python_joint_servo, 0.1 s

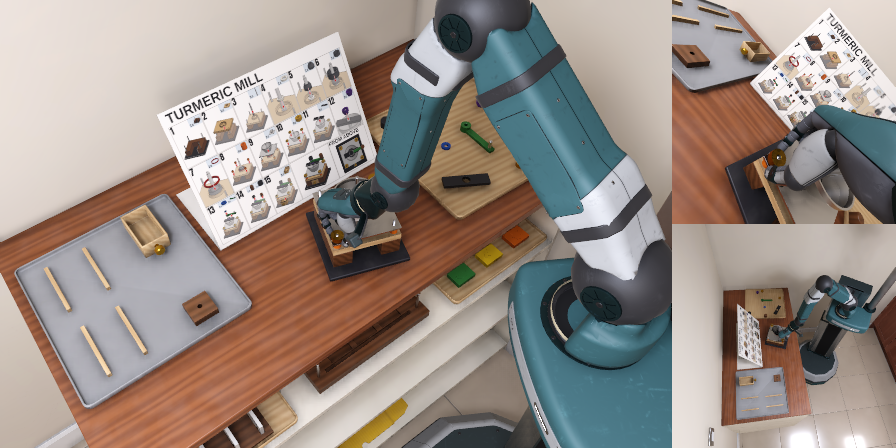R joints 50 41 130 -28 0, 362 -342 102, 0 0 -100, 64 -77 0, 15, tips 16 25 124, 16 67 126, 6 44 70. Torso joints 861. Base. Camera 430 361 1029, -6 -62 -78, -99 11 -1
arm.servo_j([0.881, 0.720, 2.268, -0.491, -0.005])
arm.gripper.move(0.015)
arm.move_thumb(0.016, 0.025, 0.124)
arm.move_index(0.016, 0.067, 0.126)
arm.move_middle(0.006, 0.044, 0.070)
torso.move(0.861)
base.move(0.000, 0.000, 0.000)

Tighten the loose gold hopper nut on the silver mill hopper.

arm.servo_j([0.882, 0.720, 2.267, -0.490, -0.006])
arm.gripper.move(0.010)
arm.move_thumb(0.000, 0.030, 0.124)
arm.move_index(0.030, 0.062, 0.126)
